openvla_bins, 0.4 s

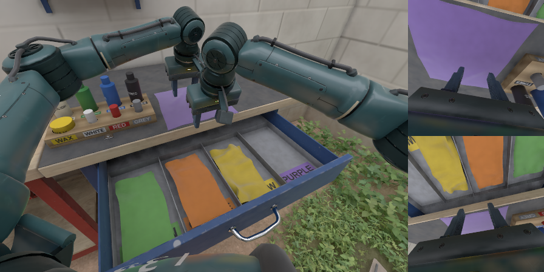R 9 -43 466, -12 48 87, -92 27 -28, 52. L -66 -152 582, -14 49 86, -92 25 -30, 53. Base. Head 19 41. Camera 1178, 0 -75 -66

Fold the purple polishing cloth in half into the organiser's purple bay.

122 102 175 133 125 132 122 129 103 176 135 128 131 123 128 128 128 128 128
